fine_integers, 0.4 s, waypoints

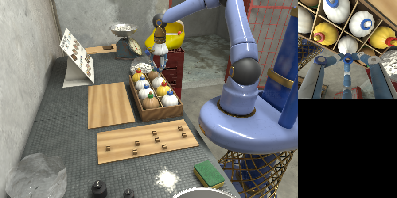R 307 -369 155, 0 1 -100, 2 -100 -1, 21, tips 0 -18 146, 17 11 146, -15 8 146. Base. Camera 591 661 632, -18 -83 -53, -98 22 -1
30717,-36888,15527,-31344,-368,46,2054,0,-1761,14576,1737,1060,14571,-1476,812,14578,0,0,0

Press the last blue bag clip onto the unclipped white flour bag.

30716,-36883,15515,-31385,-369,-24,560,0,-814,14079,416,273,13958,5,183,13874,5,11,0
